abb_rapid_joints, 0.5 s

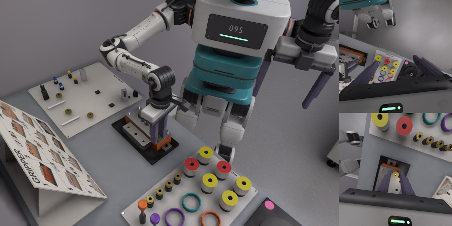R joints 67 34 -63 98 73 -105 167, 471 -167 928, 0 0 -100, 94 -34 0, 31. L joints 135 37 -107 99 -54 96 -121, 407 167 1174, 0 0 -100, 0 100 0, 128. Torso joints 385. Base. Camera 1012 -13 1613, -69 -15 -71, -29 95 8
T_ROB_R: MoveAbsJ [67.2,34.3,-63.4,98.5,72.8,-105.2,167.4], vmax, fine, tool0;
T_ROB_R: g_MoveTo 31.2;
T_ROB_L: MoveAbsJ [134.6,36.9,-106.6,98.7,-53.9,96.5,-121.4], vmax, fine, tool0;
T_ROB_L: g_MoveTo 128.0;
Set_torso [384.9];
Set_base [0.0,0.0,0.0];

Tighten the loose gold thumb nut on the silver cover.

T_ROB_R: MoveAbsJ [69.9,35.4,-67.5,98.6,75.0,-102.5,122.3], vmax, fine, tool0;
T_ROB_L: MoveAbsJ [134.5,36.9,-106.6,98.8,-54.0,96.4,-121.4], vmax, fine, tool0;
Set_base [-0.2,0.0,0.0];
